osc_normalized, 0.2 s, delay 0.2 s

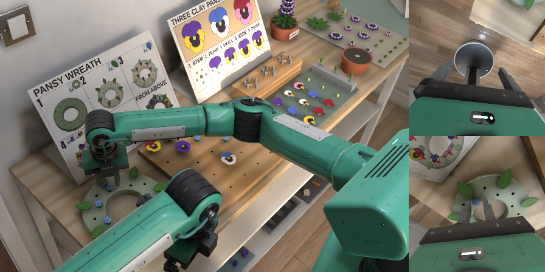R 716 -128 61, 1 0 -100, -68 -73 -1, 28. L 359 22 232, -1 0 -100, 0 -100 0, 110. Base. Camera 144 382 1019, 34 -60 -72, -85 -53 4

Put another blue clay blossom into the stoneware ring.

[-0.078, -0.261, 0.013, -0.001, -0.002, -0.050, 0.41, 0.000, 0.000, 0.000, 0.000, 0.000, 0.000, -1.00, 0.000, 0.000, 0.000]
